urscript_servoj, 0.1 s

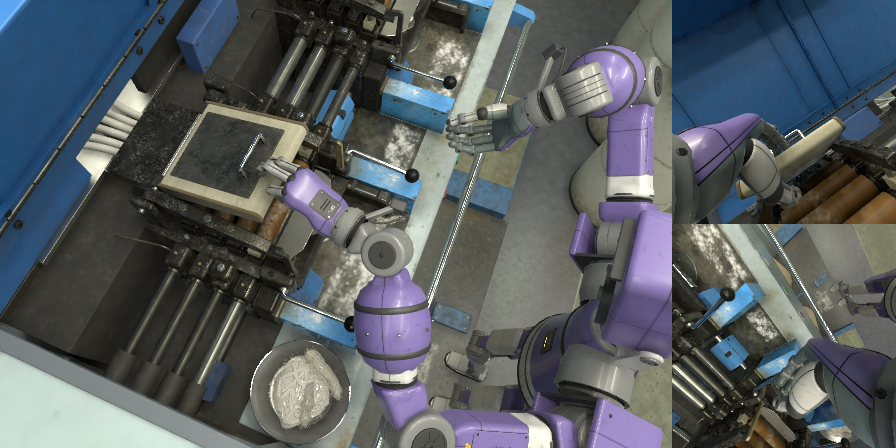R joints 146 63 -86 114 106 -88 -144, 401 -208 267, 92 35 -18, -16 -6 -98, 14, tips 15 32 124, 21 61 125, 4 61 125, -12 62 121. L joints 116 26 -73 83 36 -57 57, 631 37 305, 76 -15 -63, -62 12 -78, 54, tips 15 -12 124, 24 -81 125, 6 -82 125, -10 -41 66. Torso joints 540. Base. Camera 385 346 1067, 16 -34 -93, -92 -40 -1
servoj([2.5422, 1.1051, -1.5011, 1.9816, 1.8558, -1.5291, -2.5168]) # right
rq_move(219) # right
set_thumb([0.015, 0.032, 0.124]) # right
set_index([0.021, 0.061, 0.125]) # right
set_middle([0.004, 0.061, 0.125]) # right
set_ring([-0.012, 0.062, 0.121]) # right
servoj([2.0180, 0.4595, -1.2782, 1.4473, 0.6285, -0.9995, 0.9979]) # left
rq_move(110) # left
set_thumb([0.015, -0.012, 0.124]) # left
set_index([0.024, -0.081, 0.125]) # left
set_middle([0.006, -0.082, 0.125]) # left
set_ring([-0.010, -0.041, 0.066]) # left
set_torso([0.540])
set_base([0.000, 0.000, 0.0000])

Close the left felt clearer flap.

servoj([2.5394, 1.1049, -1.5030, 1.9818, 1.8544, -1.5277, -2.5166]) # right
set_middle([0.004, 0.060, 0.125]) # right
servoj([1.9914, 0.4866, -1.2832, 1.5086, 0.6702, -1.0470, 0.9932]) # left
rq_move(115) # left
set_index([0.024, -0.079, 0.125]) # left
set_middle([0.007, -0.081, 0.125]) # left
